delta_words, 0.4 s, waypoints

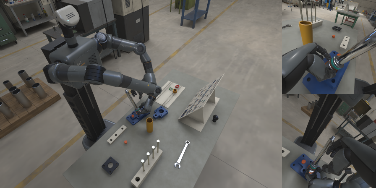R -72 821 810, -1 100 -1, -76 0 65, 35, tips 17 21 124, 26 72 124, 6 73 124, -13 41 67. L -66 1008 818, -70 71 2, -6 -9 99, 17, tips 18 -22 124, 25 -66 124, 6 -45 63, -14 -43 56. Base. Camera 1839, -4 70 71, 100 6 0

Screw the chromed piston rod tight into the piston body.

R right 3 away 2 ccw 51 tipleft 1t499499500i500501500m500499500r500500500 L down 1 near 1 tipaway 0 close 17t501476493i498520493m500500500r500500500 B500500500
